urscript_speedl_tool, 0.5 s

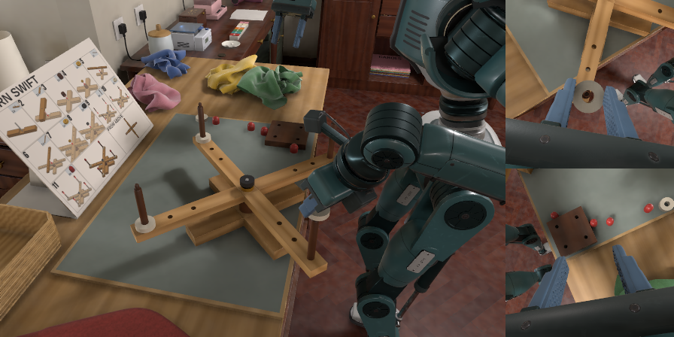R 90 393 1125, -23 87 -44, -90 -1 44, 54. L 101 431 489, -27 86 42, 83 -1 56, 34. Base. Camera 645, 0 59 80, 100 0 0

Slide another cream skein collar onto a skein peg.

speedl(in_tool([0.000, 0.000, 0.000, 0.00, 0.00, 0.00]), a=5) # right
rq_move(129) # right
speedl(in_tool([-0.012, -0.004, 0.032, 0.01, -0.04, 0.01]), a=5) # left
rq_move(255) # left
set_base([0.000, 0.000, 0.000])
